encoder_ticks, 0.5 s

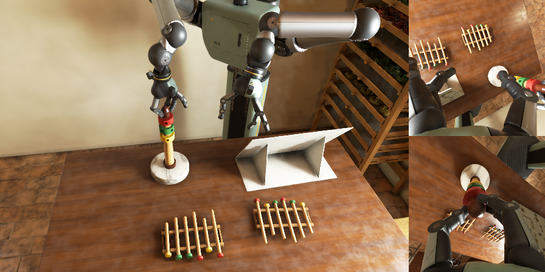R joints 124 -6 -123 66 -73 47 -12, 584 23 340, -4 -2 -100, -99 16 3, 25, tips 0 -22 144, 23 9 146, 0 20 146, -23 78 145. L joints 150 56 -128 125 -71 6 -93, 536 295 404, 50 0 -87, 33 -92 19, 81, tips 0 51 145, 23 -102 129, 0 -48 146, -23 -103 129. Torso joints 732. Base. Camera 1223 645 1036, -60 -42 -68, -59 81 2
3457,1976,649,2798,1220,2580,1907,25,0,-22,144,23,9,146,0,20,146,-23,78,145,3749,2686,596,3467,1240,2119,988,81,0,51,145,23,-102,129,0,-48,146,-23,-103,129,732,0,0,2048

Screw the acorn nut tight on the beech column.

3420,2009,715,2779,1169,2523,2604,10,0,-1,135,23,-6,138,0,0,138,-23,78,145,3748,2685,596,3465,1241,2119,987,81,0,50,144,23,-102,130,0,-49,146,-23,-102,129,731,0,0,2048
